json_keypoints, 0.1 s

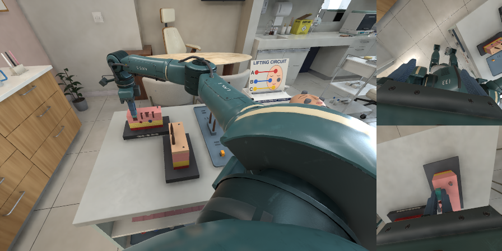R 599 -342 1007, 0 0 -100, 75 -66 0, 11. L 257 131 1387, 0 0 -100, 0 -100 0, 110. Base. Head -52 40. Camera 82 -67 1374, 47 -60 -64, -79 -62 0
{"right": {"points": [599.0, -341.8, 1126.6, 587.1, -331.3, 1006.6, 610.2, -351.9, 1006.5]}, "left": {"points": [256.9, 130.9, 1507.4, 257.1, 65.7, 1387.5, 257.0, 195.7, 1387.3]}, "base": [0.0, 0.0, 0.000], "head": [-0.906, 0.697]}

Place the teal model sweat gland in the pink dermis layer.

{"right": {"points": [599.0, -342.0, 1123.7, 591.2, -335.1, 1003.7, 606.2, -348.4, 1003.7]}, "base": [0.0, 0.1, 0.000]}
